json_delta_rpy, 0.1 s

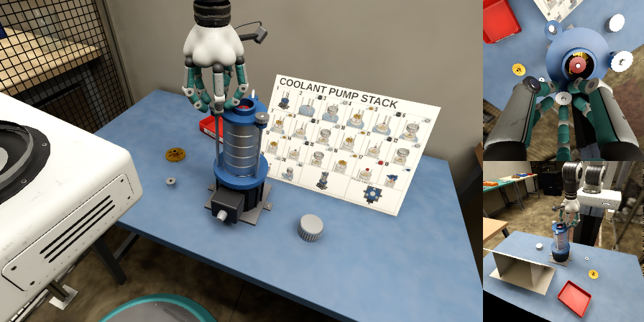R 425 -41 311, 0 0 -100, -100 -8 0, 35, tips 0 -26 147, 23 -7 146, 15 21 147, -15 21 147, -24 -8 147. Base. Camera 34 -304 584, 66 33 -68, 48 -88 3

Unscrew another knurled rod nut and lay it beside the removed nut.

{"arm": {"grip": 0.16, "thumb": {"thumb_x": 0.0, "thumb_y": 1.0, "thumb_z": 0.0}}}
